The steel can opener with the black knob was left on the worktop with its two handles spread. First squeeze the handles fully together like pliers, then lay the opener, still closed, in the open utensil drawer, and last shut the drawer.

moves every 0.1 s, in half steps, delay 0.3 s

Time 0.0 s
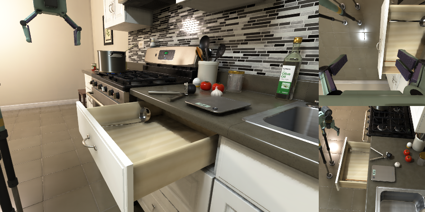C516 R418494394500600500582500557120e393475319

hold
R503500503502494499500
R511502506504484498500
R523506512505470498500
R532510516509454496500
R544512524511436491500
R552514527511424486500
R557514529512420483500e528540514
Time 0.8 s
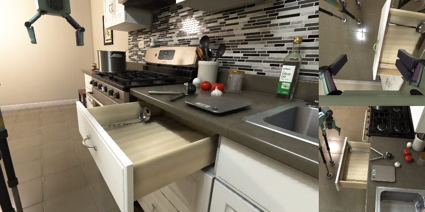C516 R423495397502600506563494577120e396480320

R558514531511418480500e513520505
R558514531509418476500e511518504
R558514531507418473500e517528508
R560516530506420469500e520534511
R559514528502422466500e518532511
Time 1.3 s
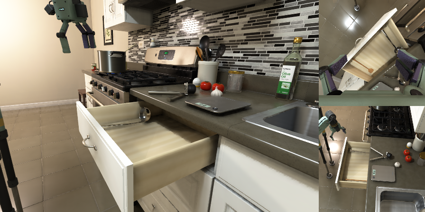C516 R438499405509598519492481598120e403488323

R557514529499422463500e517530512
R557514529496424462500e514528511
R560514530494424459500e512524512
R560512530492426458500
R557512529488428455500
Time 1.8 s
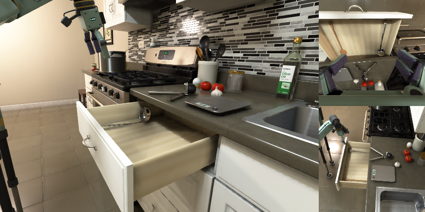C516 R452502412520594529431492572120e408497327

R557514529486430454500
R559514528480430452500
R560514530478432451500e505508511
R557514529476434452500e509518516
R559512528473436451500e510520517
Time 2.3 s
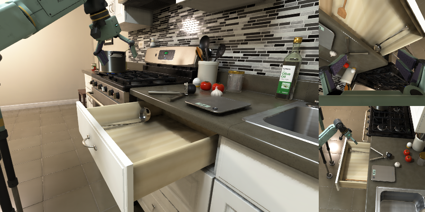C516 R470506421535586537407536506120e411502331

R557514529469438450500e506510519
R557514529464440450500
R559512528462442449500
R559512528460444450500
R558514526455446450500
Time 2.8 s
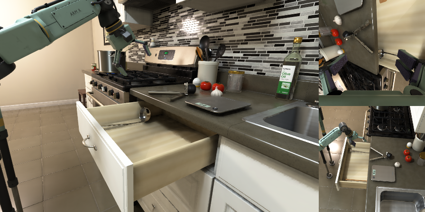C516 R485510429549578538445562445120e413505337

R557514529452448452500e502490528
R559512528451450454500
R559510528446450454500
R554512526448456458500
R547510522453464464500
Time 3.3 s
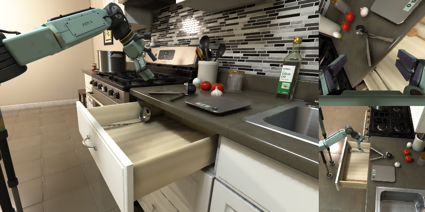C516 R501514436563569534506540408120e413504345

R536506517461472472500
R525504511474482481500
R513502505486490489500
hold
hold
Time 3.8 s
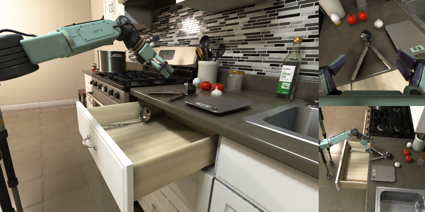C516 R510516441572563530537501407120e414504354

R503500501
R511512506498500501500
R523528512
R540546519496498500500
R550558523493498499500
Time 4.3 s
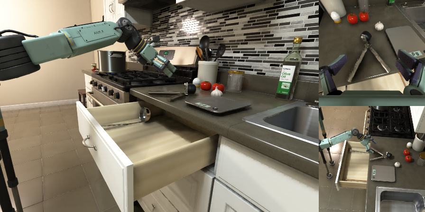C516 R512517441572563529538499408120e414505356

R554562528493498499500
R554564526495498498500
R539558518497498497500
R525552511
R516544506
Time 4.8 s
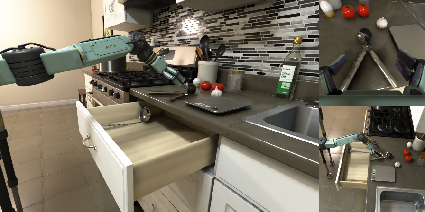C516 R524531448571565528540495409120e413511374

R509536505
R502518499497500499500
R495502498496500502487
R492494497496500502500
R493494499496502502474
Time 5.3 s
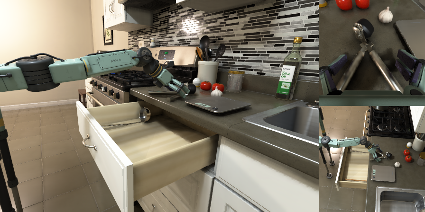C516 R528542449572564527541493409120e412516380

R495496498496502502500
R496496500496500502471
R497496497
R497498497498502501475
R497498499497502499500
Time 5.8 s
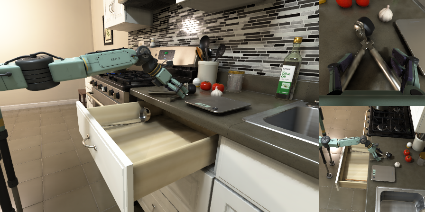C516 R526540449571566524540490409087e411515380

R498498501497502499490
R497498499497502499490
R497498499498502501475
R497500499498502501500
R500500500497504499500
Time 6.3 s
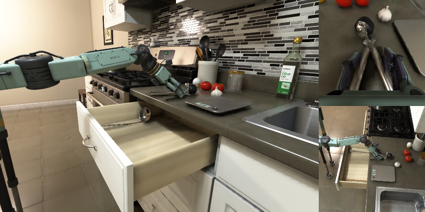C516 R525540449572566522539488409058e411515380

R500500500497502499500
hold
R500500500
R500500500500500500461
hold
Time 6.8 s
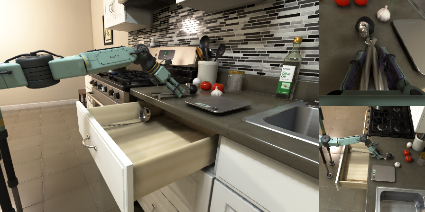C516 R525540448572567520537487408039e411514381

hold
hold
hold
hold
hold
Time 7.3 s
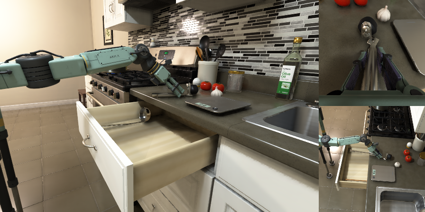C516 R525540448572567520537487408028e411514381

hold
hold
hold
R495490498
R489478494e506482475
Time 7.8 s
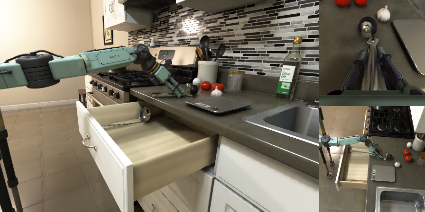C516 R525540448572567519537487408027e411514381

R487470491
R489472490
R492484497
hold
hold
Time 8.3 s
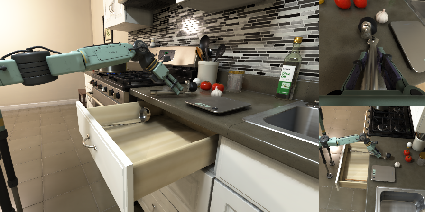C516 R523535447572567519537487408027e412511376

hold
R484498485500508500500
R466496469500516500500
R445496450500524500500
R430498437501530502500e508478415
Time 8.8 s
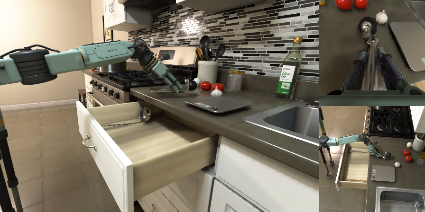C516 R521534446572567518535487407027e412510374

R420498429501536502500e502474422
R415498424499538503500e495468436
R413498425499540503500
R416498426499540503500
R420504429499540503500
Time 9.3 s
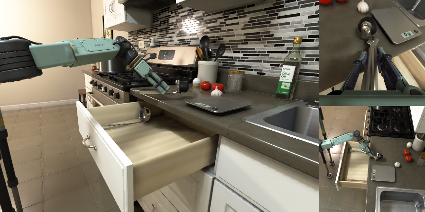C516 R503534430575566498508487401027e414505352

R424516433499538503500
R445546452499534503500e501508488
R470578472499530503500e508528507
R491600491499524503500e513544525
R504608500501520502500e514554531
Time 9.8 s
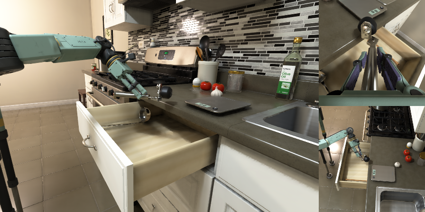C516 R484538413569567474476488404027e413503343

R510608507501516502500e512560532
R510608508500514500500e510558537
R508596507500512500500
R505578506502510499500
R503560503
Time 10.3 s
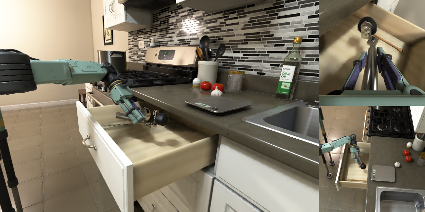C516 R485569412562568460457487411027e416517351

R501546502500502500500
R500538500
R500532500
R500520500
hold
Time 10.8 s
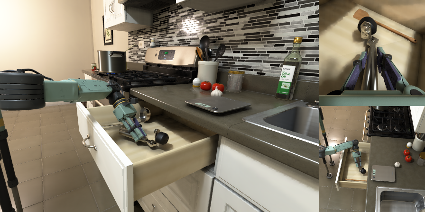C516 R485583413560568458454487412027e416526355

hold
hold
R500500500501500502517
hold
hold
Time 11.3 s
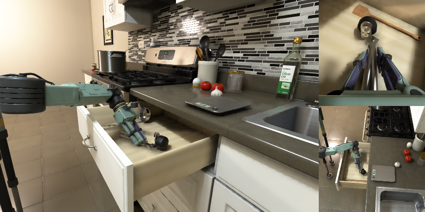C516 R485585413560568458454487412027e416527356

hold
hold
hold
R500500500500500500514
hold
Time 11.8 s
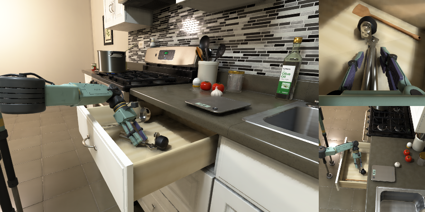C516 R485585413560568458454487412044e416527355

hold
hold
hold
hold
R497490499502498499500
